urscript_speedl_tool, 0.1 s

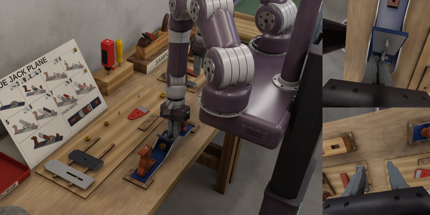R 196 818 1385, 0 100 0, -51 0 -86, 49. L 95 946 1119, 3 98 -18, -85 12 50, 8. Base. Camera 1836, 3 59 81, 100 -5 0

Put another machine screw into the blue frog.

speedl(in_tool([0.000, 0.000, 0.000, 0.00, 0.00, 0.00]), a=5) # right
rq_move(121) # right
speedl(in_tool([0.005, 0.000, 0.009, 0.01, -0.04, 0.01]), a=5) # left
rq_move(236) # left
set_base([0.000, 0.000, 0.00])
